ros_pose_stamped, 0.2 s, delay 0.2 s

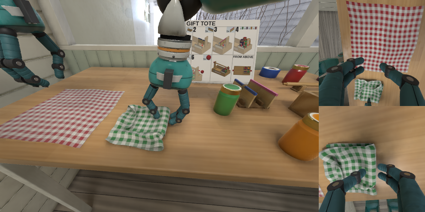R 416 12 34, 1 7 -100, -10 -99 -7, 26, tips 0 -22 145, 12 21 146, -12 21 147. L 422 296 131, 0 0 -100, 100 -1 0, 35, tips 0 26 145, 12 -26 147, -12 -25 146. Base. Head 5 35. Camera 196 8 219, 82 7 -57, 9 -100 0
right_pose: {position: {x: 0.4159, y: 0.0124, z: 0.0337}, orientation: {x: -0.998, y: 0.052, z: -0.004, w: 0.035}}
right_gripper: {position: 0.0259}
right_thumb: {thumb_x: 0.0000, thumb_y: -0.0219, thumb_z: 0.1450}
right_index: {index_x: 0.0115, index_y: 0.0210, index_z: 0.1459}
right_middle: {middle_x: -0.0115, middle_y: 0.0212, middle_z: 0.1469}
left_pose: {position: {x: 0.4224, y: 0.2962, z: 0.1308}, orientation: {x: -0.710, y: -0.705, z: 0.001, w: 0.002}}
left_gripper: {position: 0.0348}
left_thumb: {thumb_x: 0.0000, thumb_y: 0.0265, thumb_z: 0.1454}
left_index: {index_x: 0.0115, index_y: -0.0256, index_z: 0.1467}
left_middle: {middle_x: -0.0115, middle_y: -0.0252, middle_z: 0.1463}
base: {forward: 0.0000, left: 0.0000, turn_left: 0.000}
head: {pan: 0.089, tilt: 0.612}

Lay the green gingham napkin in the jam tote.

right_pose: {position: {x: 0.4156, y: 0.0119, z: 0.0262}, orientation: {x: -0.998, y: 0.052, z: -0.004, w: 0.034}}
right_gripper: {position: 0.0267}
right_thumb: {thumb_x: 0.0000, thumb_y: -0.0222, thumb_z: 0.1458}
right_index: {index_x: 0.0115, index_y: 0.0213, index_z: 0.1461}
right_middle: {middle_x: -0.0115, middle_y: 0.0218, middle_z: 0.1473}
left_pose: {position: {x: 0.4224, y: 0.2962, z: 0.1310}, orientation: {x: -0.710, y: -0.705, z: 0.001, w: 0.002}}
left_gripper: {position: 0.0352}
left_thumb: {thumb_x: 0.0000, thumb_y: 0.0271, thumb_z: 0.1453}
left_index: {index_x: 0.0115, index_y: -0.0250, index_z: 0.1465}
left_middle: {middle_x: -0.0115, middle_y: -0.0249, middle_z: 0.1467}
